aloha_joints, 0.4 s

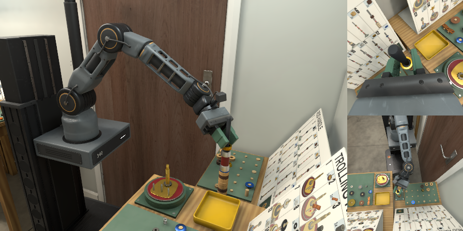R joints -2 33 93 -85 31 -73, 680 -73 231, 68 -49 -55, -58 -81 0, 29. Torso joints 430. Base. Camera 761 -742 567, -33 87 -37, 93 36 1
[-0.037, 0.582, 1.631, -1.475, 0.539, -1.273, 0.31, 0.430, 0.000, 0.000, 0.000]

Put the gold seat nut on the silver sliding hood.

[-0.090, 0.670, 1.485, -1.271, 0.800, -1.295, 0.01, 0.430, 0.000, 0.000, 0.000]
